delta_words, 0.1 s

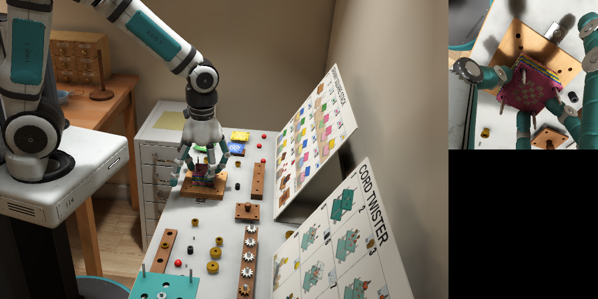R -39 600 954, 2 100 -3, 88 -3 -48, 50, tips 0 -33 146, 89 -29 145, 21 28 146, -18 26 146, -89 -29 145. Base. Camera 658, 1 49 87, 100 -3 0

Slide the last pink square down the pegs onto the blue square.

R open 1t500499500i500500500m500501500r500501500l500500500 B500500500
